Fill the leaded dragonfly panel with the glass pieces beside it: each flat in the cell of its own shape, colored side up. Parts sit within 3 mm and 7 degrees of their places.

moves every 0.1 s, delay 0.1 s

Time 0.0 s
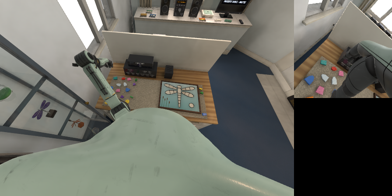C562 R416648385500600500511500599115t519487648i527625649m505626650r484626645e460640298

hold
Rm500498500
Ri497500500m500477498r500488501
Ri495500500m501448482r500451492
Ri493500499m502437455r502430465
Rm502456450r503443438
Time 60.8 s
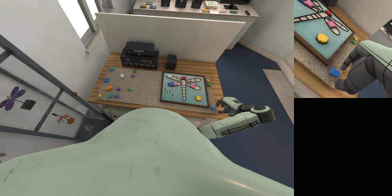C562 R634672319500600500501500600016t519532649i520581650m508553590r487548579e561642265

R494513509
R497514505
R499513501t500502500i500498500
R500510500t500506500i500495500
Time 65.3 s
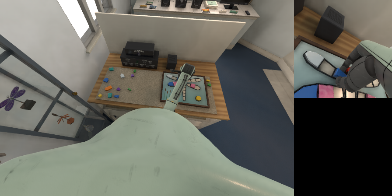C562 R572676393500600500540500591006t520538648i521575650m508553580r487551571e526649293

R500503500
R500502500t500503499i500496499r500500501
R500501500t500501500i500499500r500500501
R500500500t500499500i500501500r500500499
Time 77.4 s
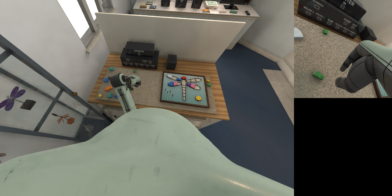C562 R469668363501600500554499584010t519536649i521577650m508552589r487549580e489660272

R477511497
R491507499499500501500
hold
hold
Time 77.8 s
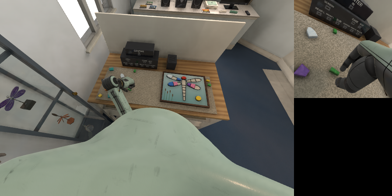C562 R460672362500600500555500584010t519536649i521577650m508552589r487549580e485660272

R500503507
R501506513500499500500
R501510514
R501513510
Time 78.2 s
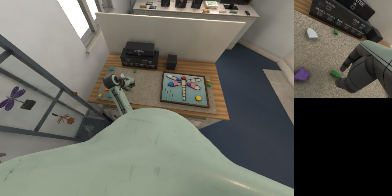C562 R460674366500600500554500584010t519536649i521577650m508552589r487549580e485659273

R501513505
R500513501t500503500i500497500
R500510500t500506500i500494500
R500506500
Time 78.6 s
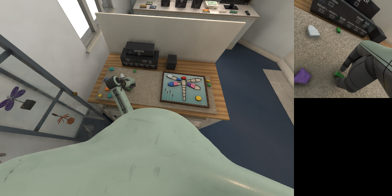C562 R460680368500600500554500584008t519537649i521575650m508552589r487549580e485659273

Rt500505500i501494500
Rt500505500i501493500
R499502500t500500499i501492500
R499502499t500503499i501494498
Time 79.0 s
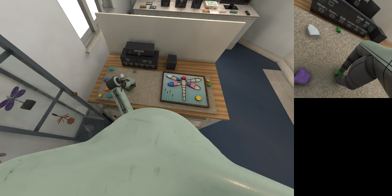C562 R460680368500600500554500584001t519542649i521571652m508552589r487549580e486660273

R499498499t501508497i502492496m500500497r500500497
R499493500t502512497i502489495m500499496r500500496
R500483500
R501478500m500500496r500500497
